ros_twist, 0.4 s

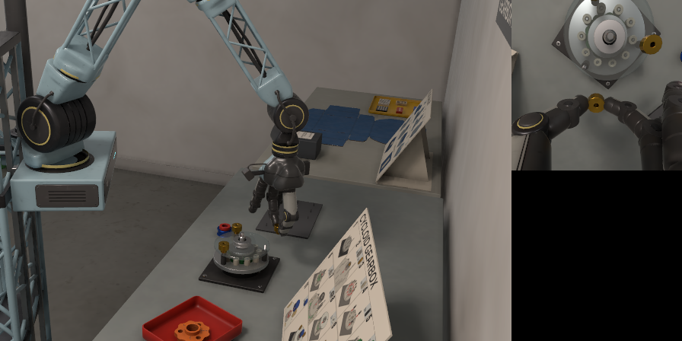R 586 -138 124, 0 0 -100, -24 97 0, 19, tips 0 -23 175, 30 101 174, 0 19 178, -30 97 176. Camera 334 -1448 792, 13 92 -37, 99 -12 5

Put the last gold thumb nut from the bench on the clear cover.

twist: {linear: {x: -0.041, y: -0.034, z: 0.033}, angular: {x: 0.01, y: -0.01, z: 1.76}}
gripper: {position: 0.004}
thumb: {thumb_x: 0.000, thumb_y: 0.000, thumb_z: 0.000}
index: {index_x: 0.000, index_y: 0.000, index_z: 0.000}
middle: {middle_x: 0.000, middle_y: 0.000, middle_z: 0.000}
ring: {ring_x: 0.000, ring_y: 0.000, ring_z: 0.000}
